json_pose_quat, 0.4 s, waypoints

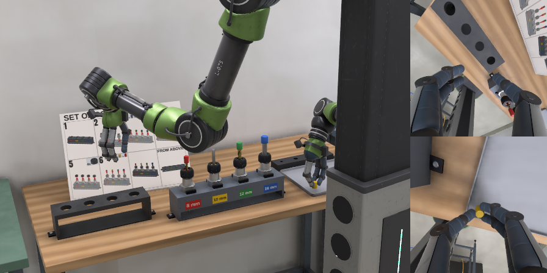R 395 -247 864, 0 -1 -100, 26 -97 1, 7, tips 0 -13 145, 12 10 147, -12 11 146. L 561 367 1057, 0 0 -100, 59 -80 1, 51, tips 0 35 146, 12 -33 146, -12 -33 147. Base. Camera -957 954 1690, 81 -47 -35, -51 -86 -3
{"right": {"position": [0.395, -0.247, 0.864], "rotation": [0.003, 0.992, 0.129, 0.000], "gripper": 0.007, "thumb": [0.000, -0.013, 0.145], "index": [0.012, 0.010, 0.147], "middle": [-0.012, 0.011, 0.146]}, "left": {"position": [0.561, 0.367, 1.057], "rotation": [0.002, 0.950, 0.312, 0.001], "gripper": 0.051, "thumb": [0.000, 0.035, 0.146], "index": [0.012, -0.033, 0.146], "middle": [-0.012, -0.033, 0.147]}, "base": [0.000, 0.000, 0.000]}

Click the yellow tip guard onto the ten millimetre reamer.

{"right": {"position": [0.401, -0.141, 0.993], "rotation": [0.002, 0.992, 0.129, -0.001], "gripper": 0.000, "thumb": [0.000, -0.008, 0.144], "index": [0.012, 0.006, 0.145], "middle": [-0.012, 0.007, 0.145]}, "left": {"index": [0.012, -0.034, 0.146], "middle": [-0.012, -0.034, 0.147]}}
